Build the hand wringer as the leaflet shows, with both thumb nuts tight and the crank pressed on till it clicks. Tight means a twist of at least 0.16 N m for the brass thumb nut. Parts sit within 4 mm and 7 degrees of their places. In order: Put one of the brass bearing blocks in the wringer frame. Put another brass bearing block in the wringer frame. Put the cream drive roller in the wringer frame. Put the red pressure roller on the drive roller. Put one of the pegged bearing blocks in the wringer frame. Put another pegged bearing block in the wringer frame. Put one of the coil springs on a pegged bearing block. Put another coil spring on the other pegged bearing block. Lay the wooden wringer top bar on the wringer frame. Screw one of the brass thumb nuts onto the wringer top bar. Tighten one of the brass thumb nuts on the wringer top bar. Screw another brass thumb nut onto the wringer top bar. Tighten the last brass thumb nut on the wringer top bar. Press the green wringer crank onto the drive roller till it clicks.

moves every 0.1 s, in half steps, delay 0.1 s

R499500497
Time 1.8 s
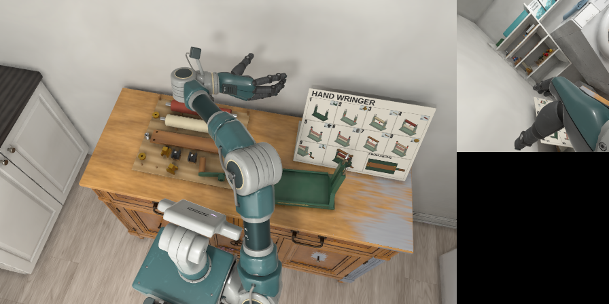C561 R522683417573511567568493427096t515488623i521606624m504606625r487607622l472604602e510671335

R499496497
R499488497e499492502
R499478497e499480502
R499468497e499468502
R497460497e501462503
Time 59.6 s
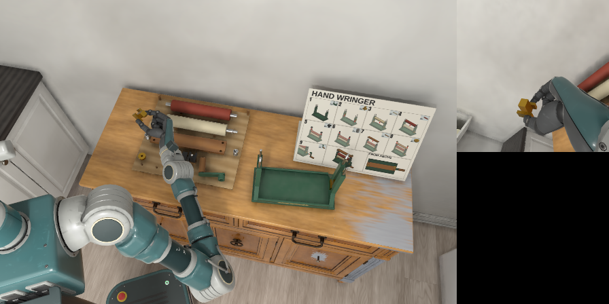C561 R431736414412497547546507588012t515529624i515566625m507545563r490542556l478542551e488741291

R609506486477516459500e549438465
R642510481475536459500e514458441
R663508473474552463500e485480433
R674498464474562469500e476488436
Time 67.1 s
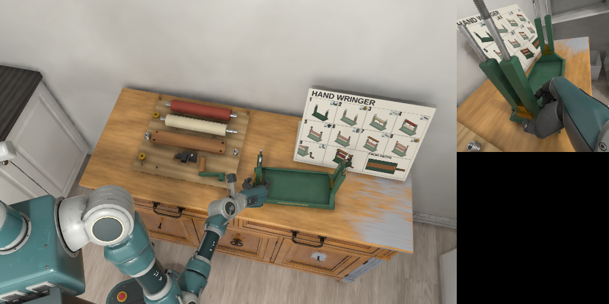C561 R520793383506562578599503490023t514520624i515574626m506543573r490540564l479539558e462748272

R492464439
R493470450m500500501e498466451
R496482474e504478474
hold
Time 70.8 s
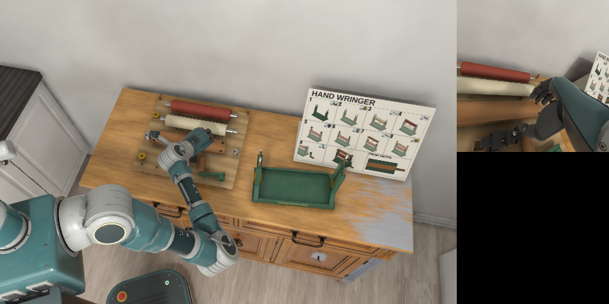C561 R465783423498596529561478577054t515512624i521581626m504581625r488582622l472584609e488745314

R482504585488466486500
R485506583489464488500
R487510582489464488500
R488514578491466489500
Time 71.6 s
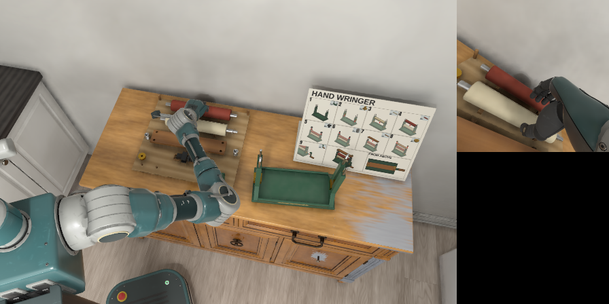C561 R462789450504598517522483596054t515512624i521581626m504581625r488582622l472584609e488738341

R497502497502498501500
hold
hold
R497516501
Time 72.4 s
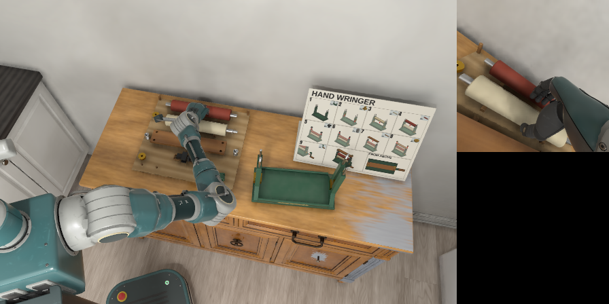C561 R462798452503599517521483596054t515512624i521581626m504581625r488582622l472584609e484741342

R499534502
R499516502
R498506499
hold
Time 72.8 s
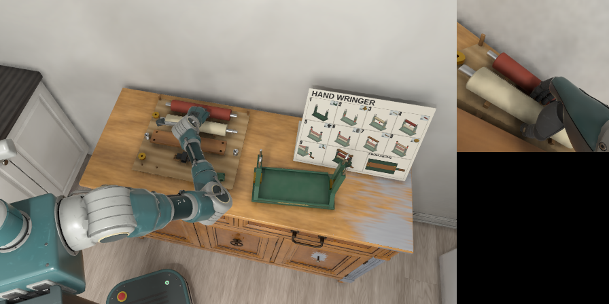C561 R462803452503598517521483596054t515512624i521581626m504581625r488582622l472584609e483742343

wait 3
R499498496
hold
R501496496
hold
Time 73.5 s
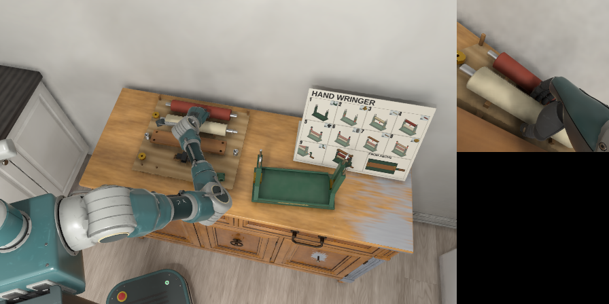C561 R462803452503598517521483596054t515512624i521581626m504581625r488582622l472584609e483742342

hold
hold
Rt500503500i500497500m500497500r500497500l500498500
Rt500505500i500495500m500495500r500495500l500495500
Rm500495500r500495500
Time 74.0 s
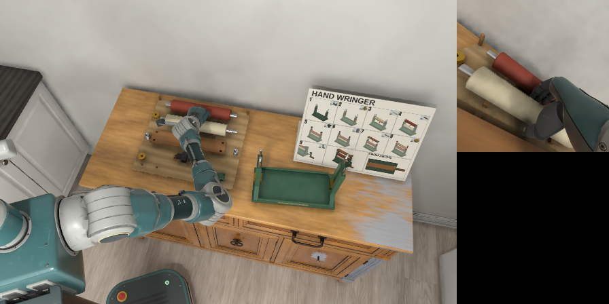C561 R462803452503598517521483596049t515515624i521578626m504578625r488579622l472581609e483742342

Rt500499500i500495500m500495500r500495500l500496500
Rt500499500i500495500m500499500r500495500l500495500
Rt501507499i500497499m500498499r500495500l500494500
Rt502523496i500491498m500495499r500498500
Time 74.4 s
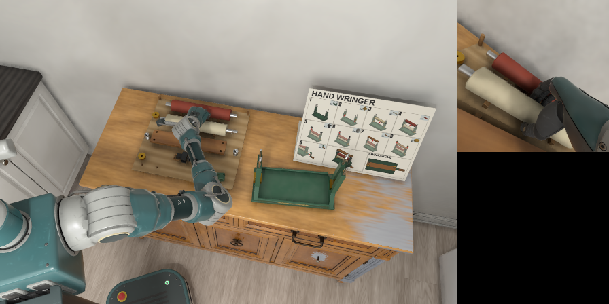C561 R462803452503598517521483596045t515515624i521575626m504575625r488574622l472575609e483742342

Rt503536490i500484496m500491497r500496499
Rt503539488i500482496m500490497r500495499
Rt503538488i500480495m500488497l500499500
R499498497r500494499l500498500
R499496497m501488497
R499494497
R499484497
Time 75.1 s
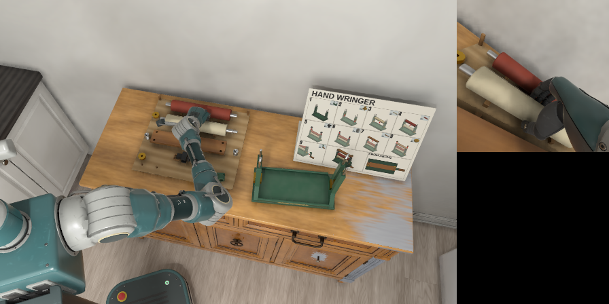C561 R462803452503598517521483596042t515518624i521574625m504575625r487575622l472572609e483742342

R499470497
R501444496503500503500
R509418492502500507500
R519398485503500511500
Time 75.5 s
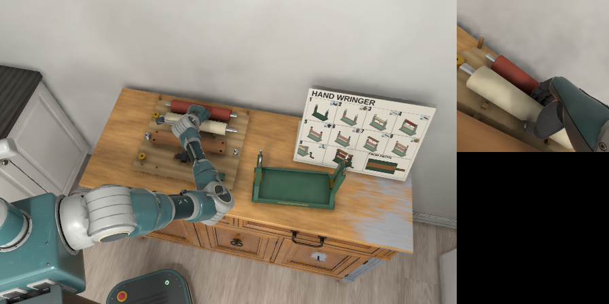C561 R462797452502598518521482596042t516518624i521574625m504574625r487574622l472571609e487739341

R532390478502500513500
R542390473502500513500e572428478
R549394469503500511500e573420472
R553398464503500509500e571414465
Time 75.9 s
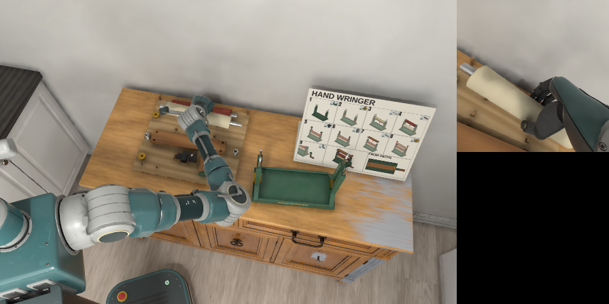C561 R469777448493598519523483596042t516518624i521574625m504574625r487574622l472571609e501727336

R558404461505502510500e565414457
R563406459506502508500e555420450
R565412457506500508500
R570418455506500506500
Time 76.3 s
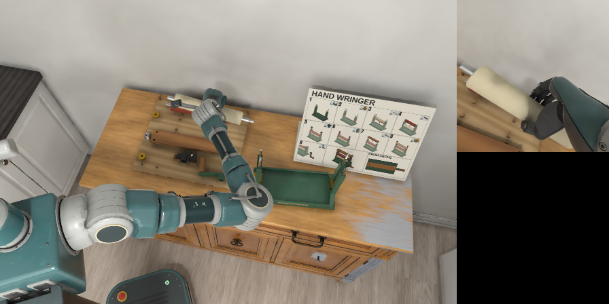C561 R481759440488597523525481595042t516518624i521574625m504574625r487574622l472571609e512712326

R575424452507500504500
R583432448508500502500
R586438445510500501500
R589444442511502499500
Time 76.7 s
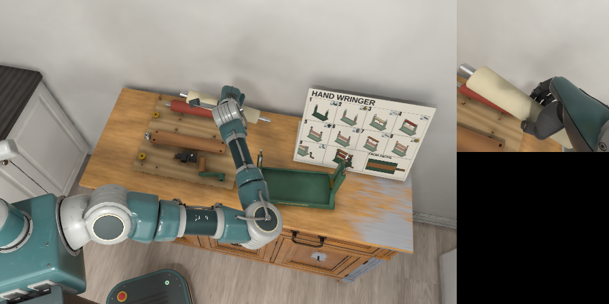C561 R496745431484595528525476594042t516518624i521574625m504574625r487574622l472571609e513712311

R588450437511502499500e490508430
R589458435511500497500e487510435
R589466435514500496500t502539487i499480495r501494499e474532442
R590472433515500492500e470540449
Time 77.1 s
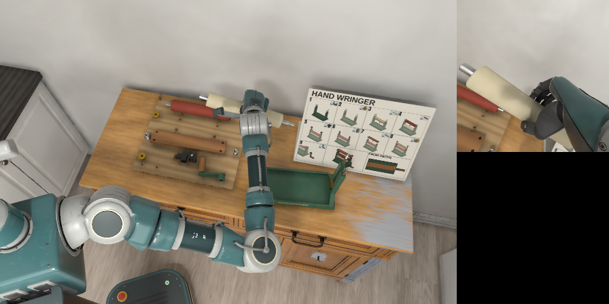C561 R515736420486592536525469592042t516517624i521574625m504574625r487574622l472571609e509716297

R588478431515500492500e471532451
R588486427516498488500e473522452
R584492425519498487500e471524458
R582498423519498485500
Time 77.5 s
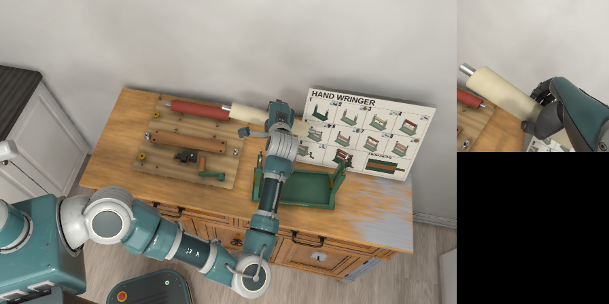C561 R533733406492589546522457587042t516517624i521574625m504574625r488574622l472571609e503722287

R579506422520498483500
R575516420520498481500
R566526422520496481500
R549534436518496483500
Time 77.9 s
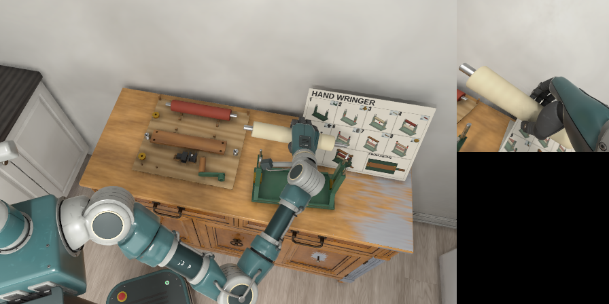C561 R550736391501582558516443581042t516517624i521574625m504574625r488574622l472571609e494731283

R527542460513498485500
R510536482507498490500
R499518496504498495500
hold
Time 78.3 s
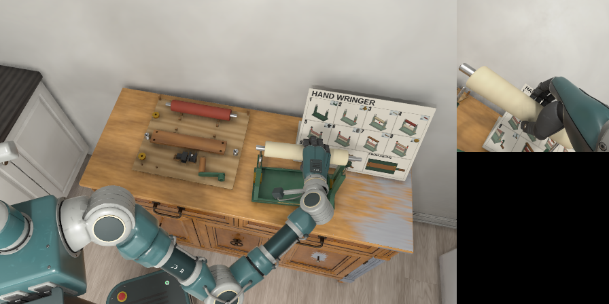C561 R556744383507576564509435576042t516517625i521574625m504574625r488574622l472571609e489738285

hold
hold
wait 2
R496496501t501539487i499481496
hold
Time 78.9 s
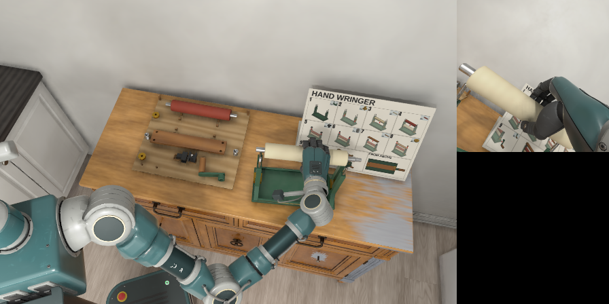C561 R556744383506576565509435576042t516517625i521574625m504574625r488574622l472571609e489738285

hold
R496496501499500497500
R496498501499500496500
R496510501
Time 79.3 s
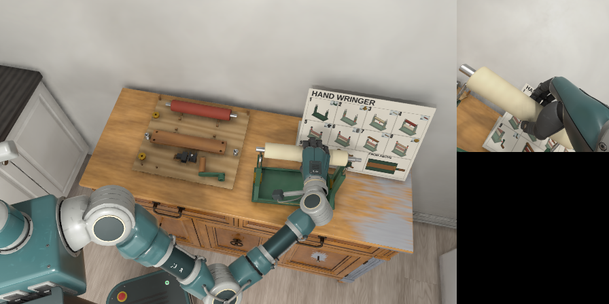C561 R556744384507576564508435576042t515517624i520574626m504574625r488574622l472571609e489738285

R496524501
R496536499
R496542499
R496542499
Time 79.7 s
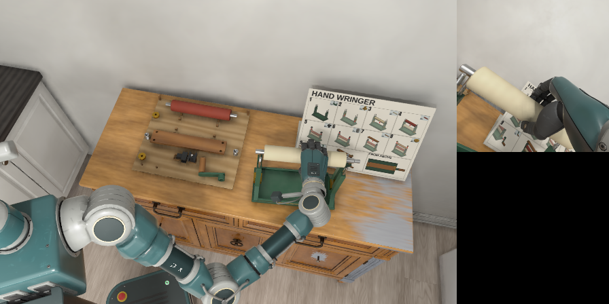C561 R556750384508576564508435576042t515517624i520574626m504574625r488574622l472571609e487741286

R496538499
R498530499
R498526499
R496522499
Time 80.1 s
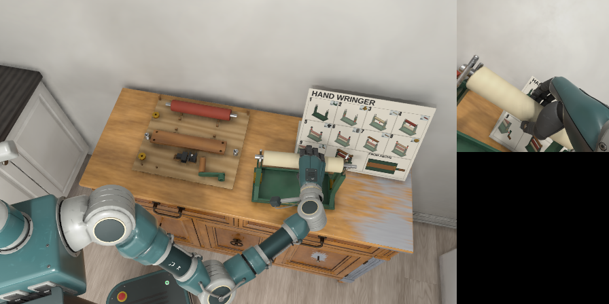C561 R556758384508576564508435576042t515517624i520574626m504574625r488574622l472571609e485743289

R496522499
R496524499
R496530499
R496544499e499506518
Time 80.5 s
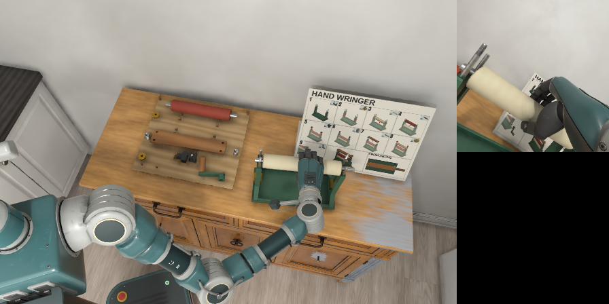C561 R555764384508576564508435576042t515517624i520574626m504574625r488574622l472571609e483745291

R498554499t500539487i500481495r500494498e497508522
R498556499e498508527
R496550499e498510527
R496538499e501506523
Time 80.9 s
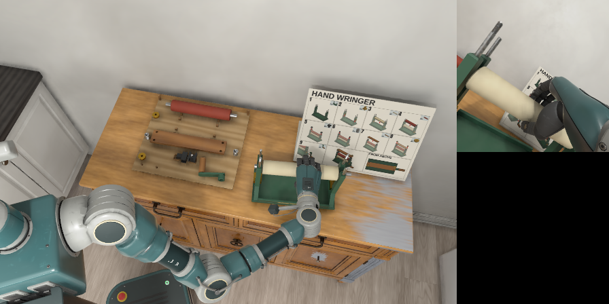C561 R555775384508576564508435576042t514517624i521573625m504574625r488574621l472571609e482747294

R496526499e503504518
R498510499e507500513
Re508498509
hold
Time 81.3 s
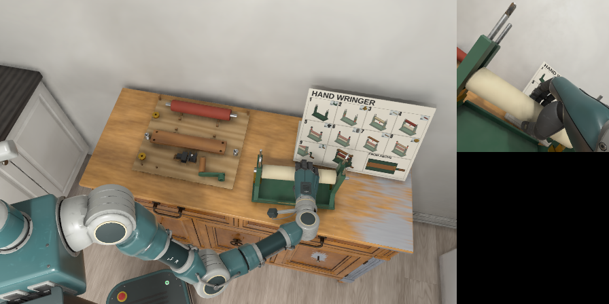C561 R555780384508576564508435576042t514517624i521573625m504574625r488574621l472571609e481748296

R496494499
hold
R496496499
R497496497501500503500
R497500497
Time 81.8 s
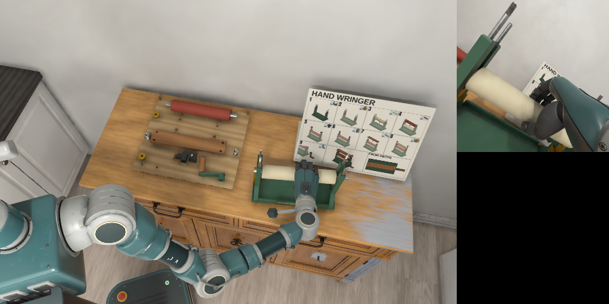C561 R555780384507576564508435576042t514517624i521573625m504574625r488574621l472571609e481748296

R497504497499500502500
R496512499
R498516499t502539487r501495499
R498516499
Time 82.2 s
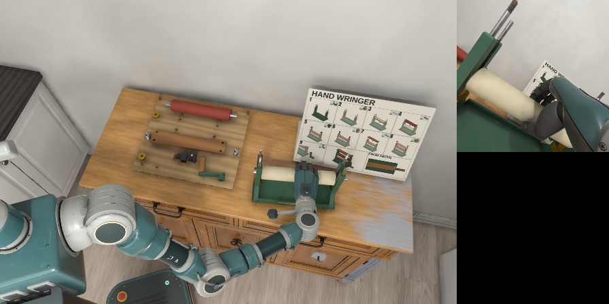C561 R555783384507577564509436576042t514517624i521573625m504574625r488574621l472571609e481748297

R498512499
R496506499
hold
hold
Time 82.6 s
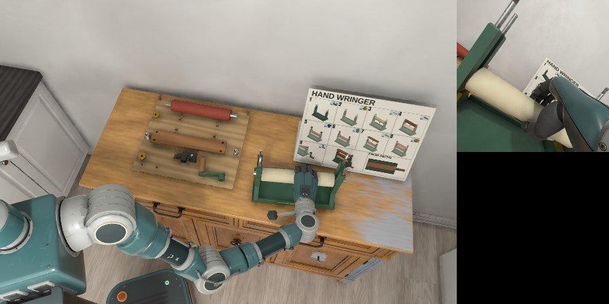C561 R555786384507577564509436576042t514517624i521573625m504574625r488574621l472571609e481748299

hold
R496498499t501521496i500491498m500495499r500497500
Rt501500500i500499500m500499500r500499500
R498498499t500499500i500501500m500501500r500501500l500501500
Rt500499500i500502500m500502500r500502500l500502500
Rt499500500i500503500m500503500r500503500l500503500
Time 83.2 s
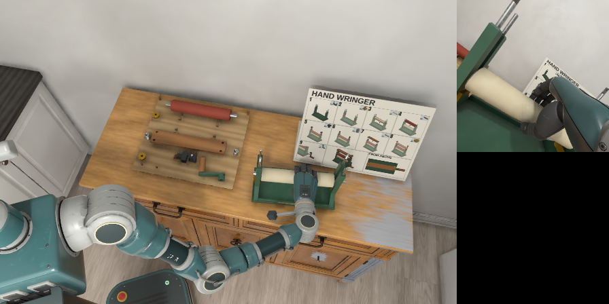C561 R555786384507577564509436576046t515514625i521575626m504575626r488574622l472572609e481748299

Rt499499500i500503500m500503500r500504500l500504500
Rt500494499i500507500m500508500r500508500l500511500
Ri500507500r500508500l500512500
Rt501497500m500504500r500504500
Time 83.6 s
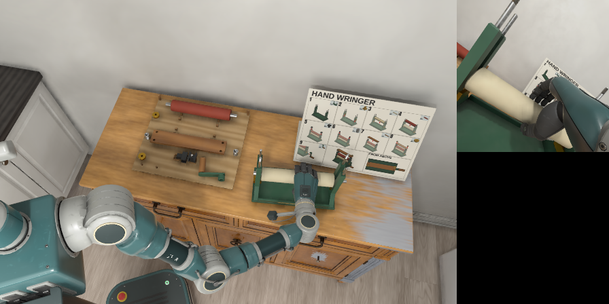C561 R555786383507577564509436576055t514510624i521580626m504581626r488581622l472581610e481748299

Rt500501500
hold
Rt500501500r499500500
hold
R495486490t500502500i500499500m500499500r500499500l500499500
R493464475r500499500
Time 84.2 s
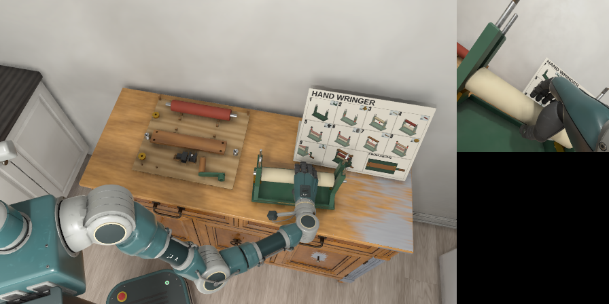C561 R555785383507577564509436576058t515510624i521583626m504583626r487584622l472586609e481748298

R489436467499500497500t500501500l500499500
R484414476496498492500
R474404502493496487500e510478449
R465408539489496482500
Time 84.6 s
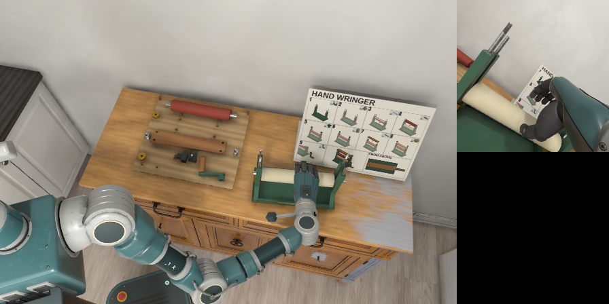C561 R553770379510578562505437578057t515511624i521583626m504582626r487583622l472585609e480746288

R454416567488496479500
R446424580488496479500
R439432582489496482500
R432442584490498484500
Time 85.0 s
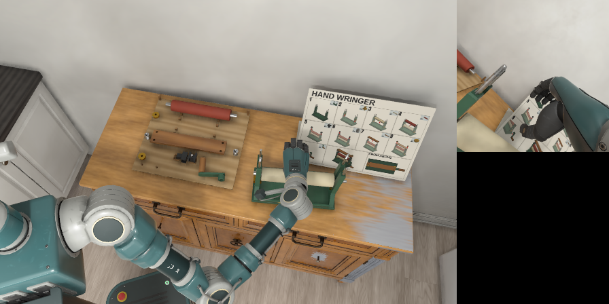C561 R544755393519581555495445583057t515511624i521583626m504582626r487583622l472585609e486740284

R427452586490498486500
R421462587489500488500
R417474585491500489500
R413486584490502491500
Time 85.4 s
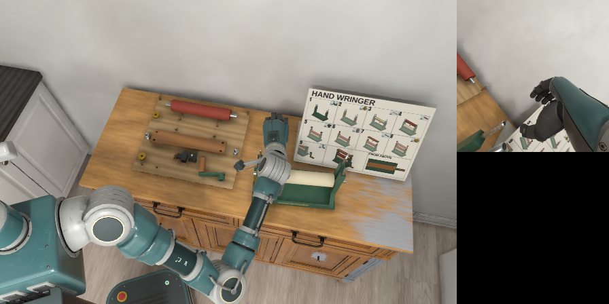C561 R529747410526583549490452587057t515511624i521583626m504582626r487583622l472585609e492738291

R413498580492502493500e491530577
R411510577491504495500
R410522575492504498500
R411530571492506500500
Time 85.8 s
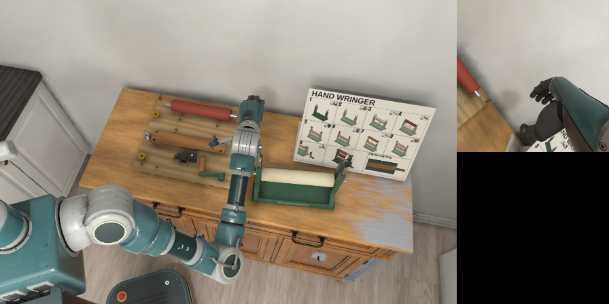C561 R512748426529585543490458590057t515511624i521583626m504582626r487583622l472585609e489744306

R412538567493506502500
R415546566492506504500
R417552564494508506500
R420556561493508508500
